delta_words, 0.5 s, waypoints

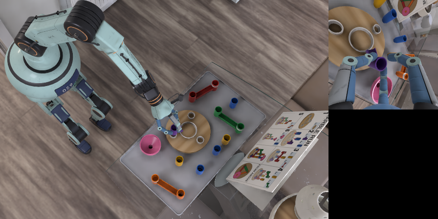R 54 1402 514, 50 70 -50, -36 -35 -86, 30, tips 0 -24 146, 17 10 145, -21 13 147. Camera 2277, 0 92 39, 100 -1 0

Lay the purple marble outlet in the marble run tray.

R left 34 up 7 near 78 cw 4 close 15t500503499i500501500m503496498
